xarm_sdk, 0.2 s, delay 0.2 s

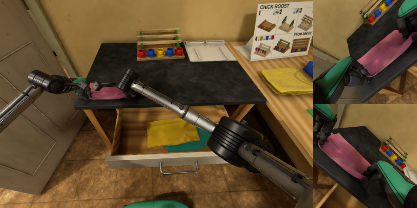R 588 93 815, 7 1 -100, 99 12 7, 0, tips 15 43 122, 20 57 125, 4 55 125, -13 51 122, -28 52 109. L 592 286 817, 6 0 -100, -99 12 -6, 0, tips 15 -40 126, 22 -51 126, 4 -50 126, -13 -47 122, -27 -49 109. Base. Head -3 42. Camera 141 -5 1280, 64 -4 -76, -5 -100 1
right.set_servo_cartesian([587.6, 93.4, 815.4, 176.1, 0.2, 97.0])
right.set_gripper_position(0)
right.move_thumb(15.2, 42.6, 122.4)
right.move_index(20.2, 56.8, 125.3)
right.move_middle(4.5, 55.4, 125.2)
right.move_ring(-12.9, 50.7, 122.0)
right.move_little(-27.9, 52.3, 109.5)
left.set_servo_cartesian([591.8, 286.4, 816.7, -176.3, 0.4, -96.8])
left.set_gripper_position(0)
left.move_thumb(14.6, -39.6, 125.5)
left.move_index(22.0, -51.3, 126.0)
left.move_middle(3.8, -49.8, 125.5)
left.move_ring(-12.6, -47.4, 121.9)
left.move_little(-27.5, -48.8, 109.2)
base.move(0.0, 0.0, 0.0)
head.move(-3.0, 42.0)

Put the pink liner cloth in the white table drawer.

right.set_servo_cartesian([591.7, 92.6, 825.0, 176.4, 0.3, 97.0])
right.move_thumb(18.4, 65.0, 111.7)
right.move_index(19.9, 39.8, 118.3)
right.move_middle(4.8, 46.9, 121.6)
right.move_ring(-12.8, 50.5, 122.0)
right.move_little(-27.8, 52.6, 109.4)
left.set_servo_cartesian([596.0, 286.9, 826.0, -176.4, 0.4, -96.8])
left.move_thumb(18.8, -74.5, 108.9)
left.move_index(18.8, -32.0, 116.8)
left.move_middle(4.7, -41.9, 121.1)
left.move_ring(-12.6, -47.8, 121.8)
left.move_little(-27.5, -48.7, 109.2)
base.move(0.0, 0.1, 0.0)
